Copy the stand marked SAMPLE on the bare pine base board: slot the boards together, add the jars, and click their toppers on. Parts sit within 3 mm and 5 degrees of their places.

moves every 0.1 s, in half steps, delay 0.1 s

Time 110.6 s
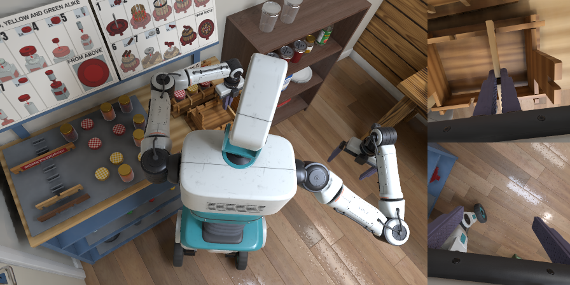C561 R652764370500600500585500447128e656727301 L533784454499600501584500554008e467710419

L500506504
L502508502
L500510502
L500510502
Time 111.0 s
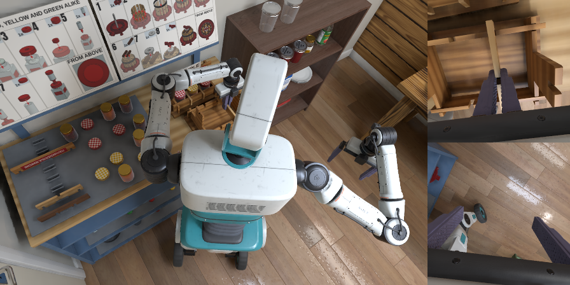C561 R652764370500600500585500447128e656727301 L533786455499600500584501554008e467711419

L500510500
L500510500
L500510502
L500510500
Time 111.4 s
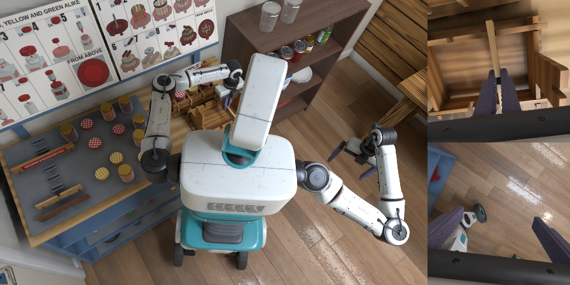C561 R652764370500600500585500447128e656727301 L533788455499600500584501554008e468712419

L500508500
L500508500
L500510500
L500510500
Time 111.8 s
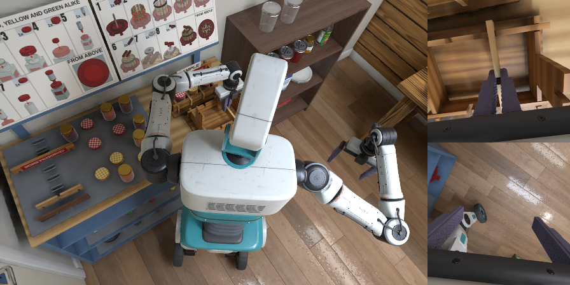C561 R652764370500600500585500447128e656727301 L533790455499600500584501554008e468713419

L500510500
L502508500
L502508500
L500508502
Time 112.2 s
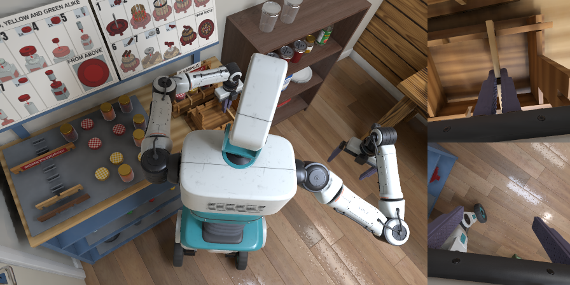C561 R652764370500600500585500447128e656727301 L533792455499600500584501554008e468714419

L500510502
L498510502
L498510502
L498510502
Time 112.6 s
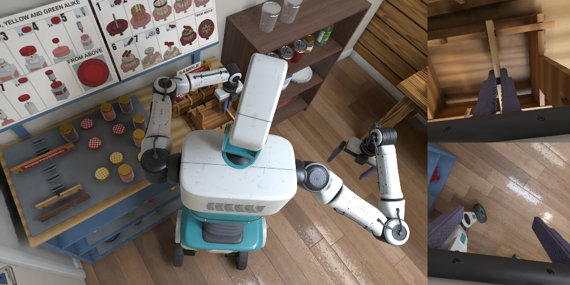C561 R652764370500600500585500447128e656727301 L533794455500600499584500554008e468715419

L500510502e502498498
Re498500500 L500510502
L500510504
L500512504
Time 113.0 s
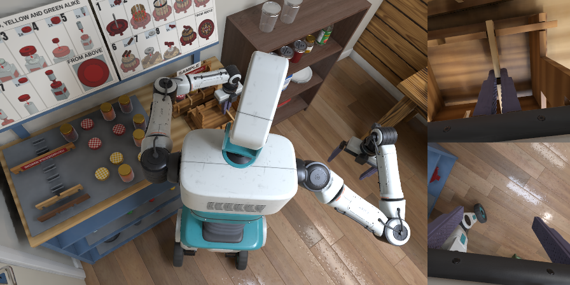C561 R652764370500600500585500447128e656727301 L533796455500600500584501554008e469716419

R500500502 L500500500
R500502502 L500500502
hold
hold
